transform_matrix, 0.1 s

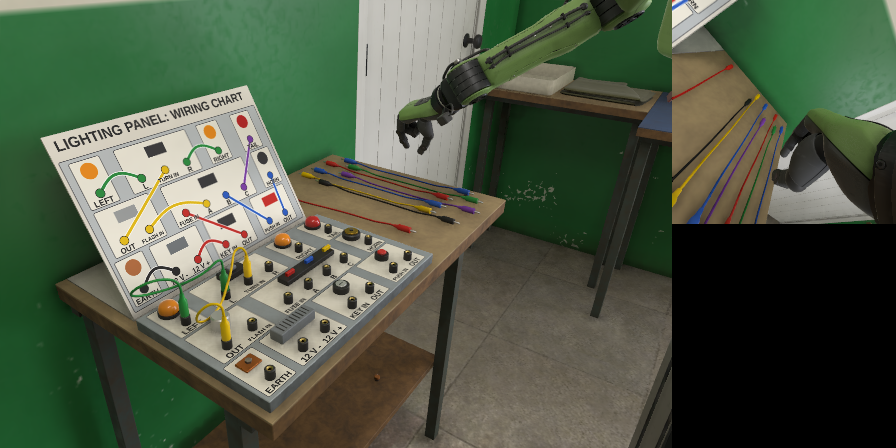R 340 -569 938, -5 -35 -94, 83 -53 15, 11, tips 15 29 124, 15 66 126, 7 44 74, -10 40 66. Camera 429 564 1332, 7 -88 -47, -100 -8 1
matrix: 0.550 0.834 -0.050 0.340 0.772 -0.530 -0.351 -0.569 -0.319 0.154 -0.935 0.938; gripper: 0.011; thumb: 0.015 0.029 0.124; index: 0.015 0.066 0.126; middle: 0.007 0.044 0.074; ring: -0.010 0.040 0.066

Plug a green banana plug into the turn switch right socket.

matrix: 0.631 0.759 -0.160 0.328 0.667 -0.636 -0.388 -0.578 -0.397 0.138 -0.908 0.939; thumb: 0.015 0.028 0.124; index: 0.015 0.066 0.125
